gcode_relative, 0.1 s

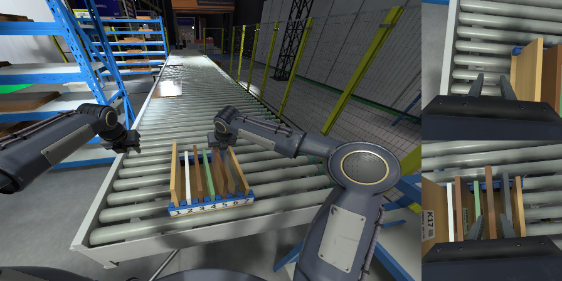R 551 -35 417, 42 7 -90, 17 -98 0, 34. L 491 321 454, 41 7 -91, 17 -99 0, 34. Base. Head 0 37. Camera 60 1 837, 80 0 -61, 0 -100 0

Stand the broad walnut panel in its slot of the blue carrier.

T1 G91 G1 X-5.4 Y-16.0 Z14.9
